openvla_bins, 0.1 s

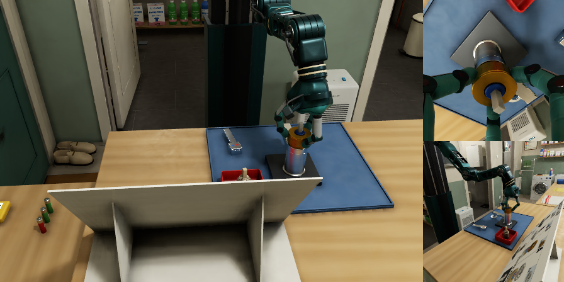R 211 -16 928, -4 72 70, -32 -67 67, 46, tips 0 -30 151, 27 16 152, -27 16 152. Base. Camera 1546, 0 -81 -58

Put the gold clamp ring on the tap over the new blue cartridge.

128 128 128 128 128 128 56 128 120 131 138 134 132 118 133 133 128 128 128
